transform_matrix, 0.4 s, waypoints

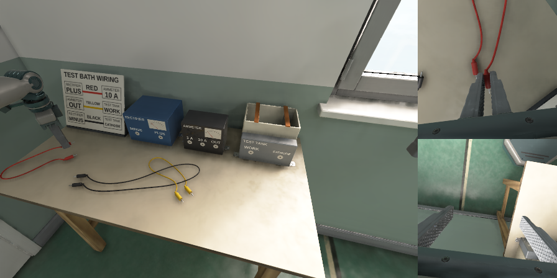R 488 -372 1114, 0 0 -100, 0 100 0, 128. L 554 713 857, 0 0 -100, 60 80 1, 12. Base. Head 14 40. Camera 137 21 1365, 74 18 -65, 23 -97 0
right matrix: -1.000 0.000 -0.002 0.488 0.000 1.000 -0.001 -0.372 0.002 -0.001 -1.000 1.114; gripper: 0.128
left matrix: -0.804 0.595 0.005 0.554 0.595 0.804 0.003 0.713 -0.002 0.005 -1.000 0.857; gripper: 0.012
base: 0.000 0.000 0.000
head: 0.237 0.700

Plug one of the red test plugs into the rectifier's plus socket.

right matrix: -1.000 0.000 -0.001 0.488 0.000 1.000 0.001 -0.372 0.001 0.001 -1.000 1.114
left matrix: -0.954 0.301 0.002 0.572 0.301 0.954 0.001 0.536 -0.001 0.002 -1.000 0.872; gripper: 0.000
